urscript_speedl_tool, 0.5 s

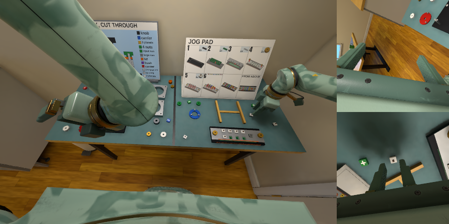R 438 495 345, -1 100 1, -39 0 -92, 28. L -232 265 145, -85 53 7, 53 83 17, 110. Base. Camera 1312, 0 83 56, 100 0 0

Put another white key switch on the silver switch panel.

speedl(in_tool([0.001, 0.001, 0.048, 0.00, 0.00, -0.01]), a=5) # right
rq_move(189) # right
speedl(in_tool([0.000, 0.000, 0.000, 0.00, 0.00, 0.00]), a=5) # left
rq_move(0) # left
set_base([0.000, 0.000, 0.000])
